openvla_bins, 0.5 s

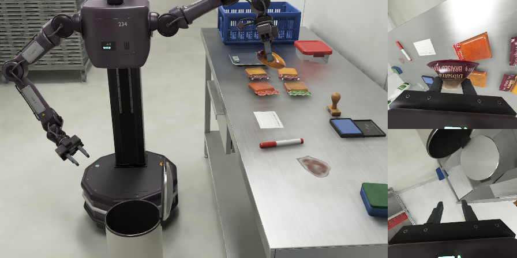R -481 129 1813, 69 48 -54, 70 -61 36, 45. L 284 -259 1566, 19 98 1, 26 -6 96, 40. Camera 1525, 0 -89 -46

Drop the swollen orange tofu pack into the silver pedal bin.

128 128 128 128 128 128 104 29 131 121 98 163 185 85
